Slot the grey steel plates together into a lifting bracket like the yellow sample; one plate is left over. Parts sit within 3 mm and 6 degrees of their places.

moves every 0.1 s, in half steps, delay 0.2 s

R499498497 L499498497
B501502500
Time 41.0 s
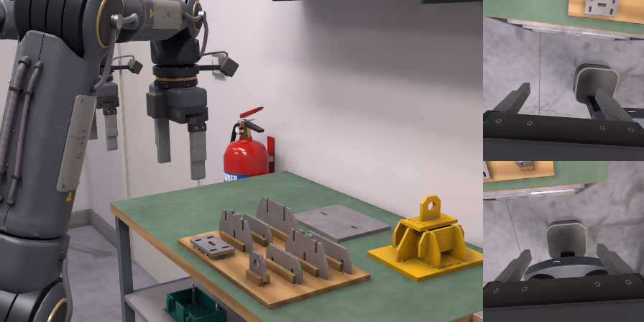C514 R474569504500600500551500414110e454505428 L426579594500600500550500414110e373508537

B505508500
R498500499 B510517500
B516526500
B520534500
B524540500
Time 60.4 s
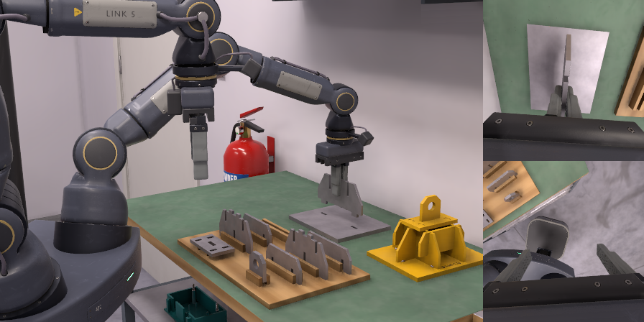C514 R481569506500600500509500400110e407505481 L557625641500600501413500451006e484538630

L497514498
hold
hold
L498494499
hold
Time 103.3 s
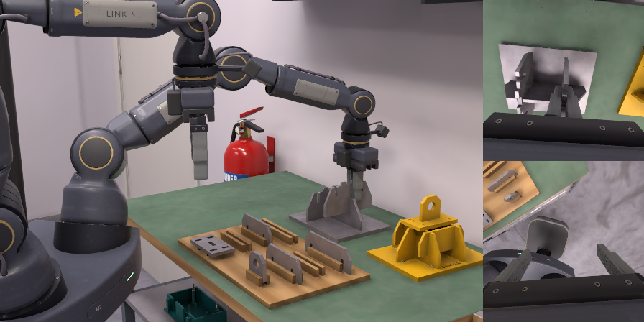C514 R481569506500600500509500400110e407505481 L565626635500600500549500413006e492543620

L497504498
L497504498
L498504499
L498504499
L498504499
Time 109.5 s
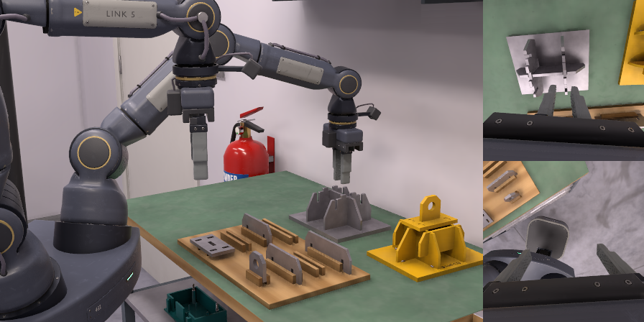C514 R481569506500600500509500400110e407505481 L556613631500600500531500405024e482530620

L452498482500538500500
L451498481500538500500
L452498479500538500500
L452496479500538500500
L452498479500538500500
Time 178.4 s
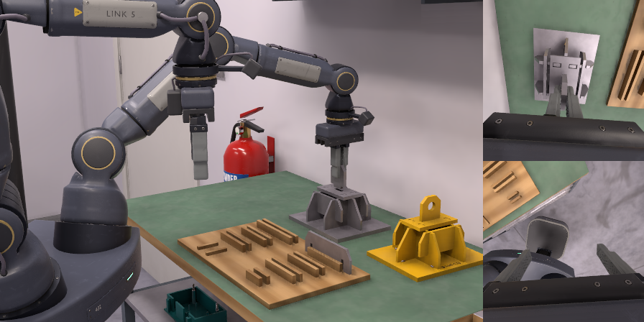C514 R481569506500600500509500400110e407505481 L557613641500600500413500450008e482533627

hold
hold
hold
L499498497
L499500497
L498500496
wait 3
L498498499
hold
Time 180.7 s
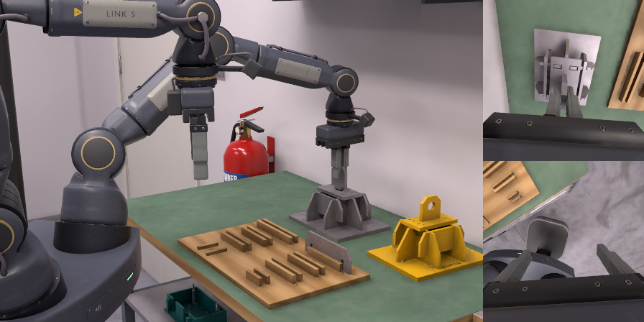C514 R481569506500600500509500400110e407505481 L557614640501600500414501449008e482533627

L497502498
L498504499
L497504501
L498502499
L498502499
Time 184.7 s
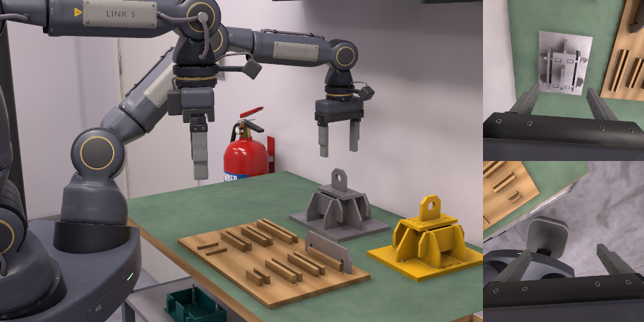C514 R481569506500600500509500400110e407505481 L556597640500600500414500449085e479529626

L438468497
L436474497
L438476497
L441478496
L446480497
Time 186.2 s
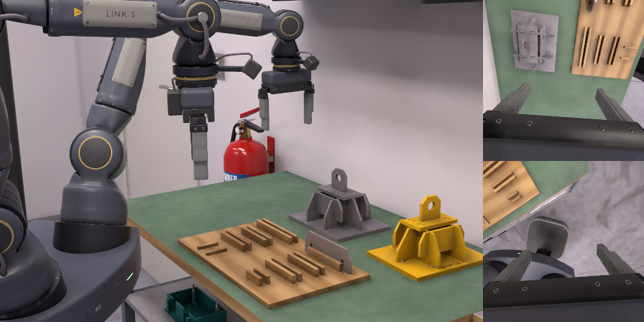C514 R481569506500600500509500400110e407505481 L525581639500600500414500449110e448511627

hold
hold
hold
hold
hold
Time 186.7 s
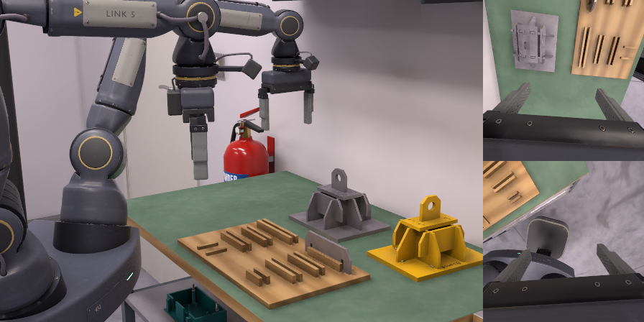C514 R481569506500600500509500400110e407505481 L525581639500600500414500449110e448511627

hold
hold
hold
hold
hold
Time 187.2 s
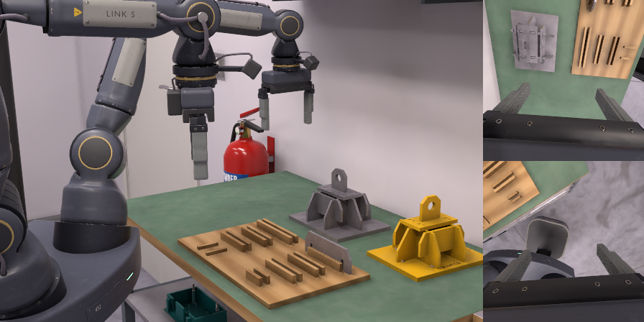C514 R481569506500600500509500400110e407505481 L525581639500600500414500449110e448511627

done
